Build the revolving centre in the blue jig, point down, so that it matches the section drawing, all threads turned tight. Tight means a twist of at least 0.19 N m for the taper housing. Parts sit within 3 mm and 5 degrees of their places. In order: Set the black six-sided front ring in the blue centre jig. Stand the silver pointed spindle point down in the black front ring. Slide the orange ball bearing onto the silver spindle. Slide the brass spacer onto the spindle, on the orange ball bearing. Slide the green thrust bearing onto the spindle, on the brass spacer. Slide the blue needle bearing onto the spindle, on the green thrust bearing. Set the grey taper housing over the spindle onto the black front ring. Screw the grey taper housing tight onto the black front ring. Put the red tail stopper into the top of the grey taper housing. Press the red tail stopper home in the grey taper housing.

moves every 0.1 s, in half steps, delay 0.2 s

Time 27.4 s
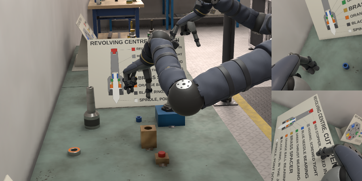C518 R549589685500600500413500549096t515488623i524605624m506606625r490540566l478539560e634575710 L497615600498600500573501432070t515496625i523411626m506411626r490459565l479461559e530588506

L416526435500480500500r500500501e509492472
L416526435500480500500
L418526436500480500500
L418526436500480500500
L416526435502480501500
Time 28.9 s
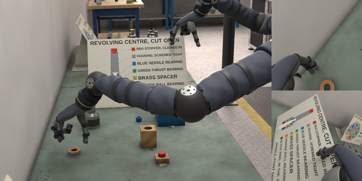C518 R549589685500600500413500549096t515488623i524605624m506606625r490540566l478539560e634575710 L445638560500600500595500470070t515496625i523411626m506411626r490460566l479461559e532591503

L500540500t500497500m500505500
L500548500i500504500m500505500e502510504
L500540500t500497500i500504500m500505500
L500522500i500505500m500506500
L502508501t499497500m500506500
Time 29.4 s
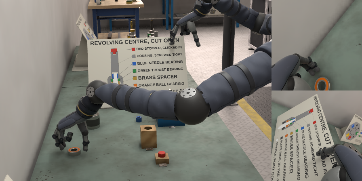C518 R549589685500600500413500549096t515488623i524605624m506606625r490540566l478539560e634575710 L445646560500600500595500470063t516493625i523415626m506416626r490460566l479461559e533593504

Lt499497500i500505500m500506500
Li500505500m500506500
Lt500497500i500505500m500506500
Lt500497500i500505500m500506500
Lt500496500i500505500m500506500
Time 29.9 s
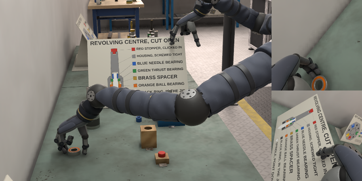C518 R549589685500600500413500549096t515488623i524605624m506606625r490540566l478539560e634575710 L445648560500600500595500470050t515489625i523423626m506426626r490460566l479461559e533594504

Lt500495500i500505500m500503500
Lt500495500i500505500m500500499
Lt500495500i500505500
Lt500499500i500506500
Lt500496500i500501500m500501500
